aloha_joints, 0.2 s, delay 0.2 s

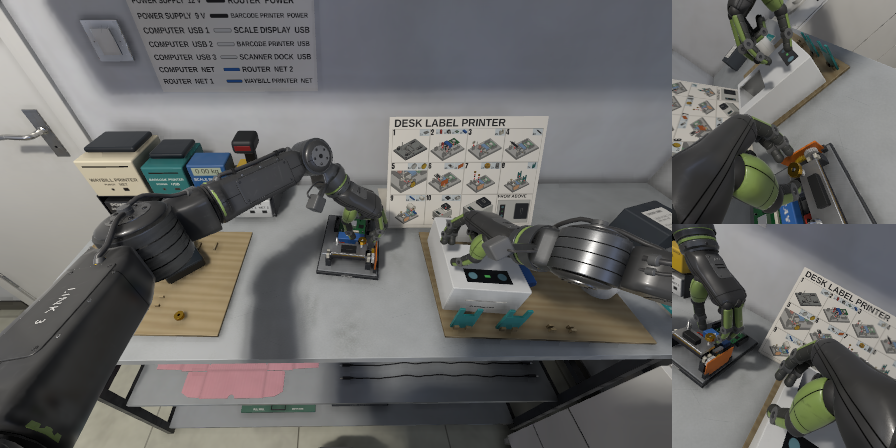R joints 95 77 -104 131 41 -43 74, 462 -231 971, 23 26 -94, 96 8 26, 29, tips 15 25 125, 23 69 125, 6 69 125, -10 40 66, -22 39 59. L joints 80 9 -80 57 106 -64 -53, 552 -64 922, 3 -3 -100, 6 100 -3, 30, tips 15 -24 125, 24 -70 126, 6 -69 125, -10 -40 64, -22 -39 59. Torso joints 407. Base. Head 0 43. Camera 106 -3 1381, 72 0 -69, 0 -100 0
[1.394, 0.157, -1.401, 1.001, 1.850, -1.124, -0.928, 0.31, 0.015, -0.024, 0.125, 0.024, -0.070, 0.126, 0.006, -0.069, 0.125, -0.010, -0.040, 0.064, -0.022, -0.039, 0.059, 1.649, 1.348, -1.814, 2.282, 0.722, -0.751, 1.295, 0.31, 0.015, 0.025, 0.125, 0.023, 0.069, 0.125, 0.006, 0.069, 0.125, -0.010, 0.040, 0.066, -0.022, 0.039, 0.059, 0.407, 0.000, 0.000, 0.000, 0.000, 0.758]

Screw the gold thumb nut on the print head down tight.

[1.445, 0.269, -1.517, 1.300, 1.605, -0.887, -0.515, 0.63, 0.015, -0.009, 0.125, 0.024, -0.085, 0.126, 0.006, -0.084, 0.125, -0.010, -0.040, 0.065, -0.022, -0.039, 0.060, 1.649, 1.348, -1.815, 2.282, 0.721, -0.750, 1.294, 0.31, 0.015, 0.025, 0.125, 0.023, 0.069, 0.125, 0.006, 0.068, 0.125, -0.010, 0.040, 0.066, -0.021, 0.039, 0.060, 0.407, 0.000, 0.000, 0.000, 0.000, 0.758]
